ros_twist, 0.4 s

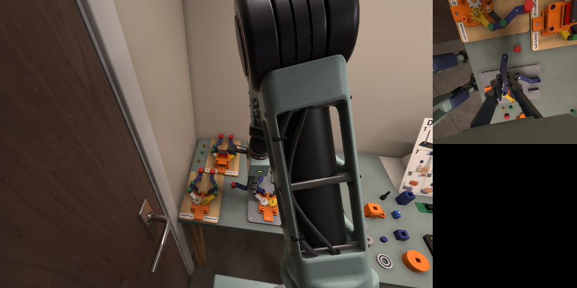R 415 80 896, 0 0 -100, 99 11 0, 14. Base. Camera -1 146 1537, 68 10 -73, 14 -99 0

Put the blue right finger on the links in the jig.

twist: {linear: {x: 0.022, y: -0.038, z: 0.000}, angular: {x: 0.00, y: 0.00, z: 0.70}}
gripper: {position: 0.009}
cmd_vel: {linear: {x: 0.000, y: 0.000}, angular: {z: 0.000}}
